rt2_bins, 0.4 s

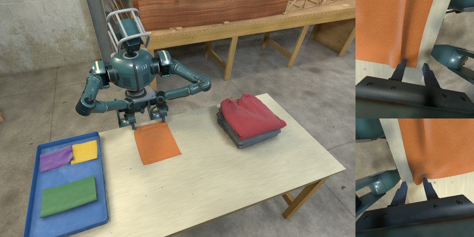R 219 -87 825, 0 0 -100, 100 0 0, 40. L 220 132 824, 0 0 -100, -100 0 0, 42. Base. Camera 1325 -137 1938, -67 24 -70, 33 94 0

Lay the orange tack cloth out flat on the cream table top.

0 128 128 130 128 128 128 162 128 128 131 128 128 128 162 128 128 128
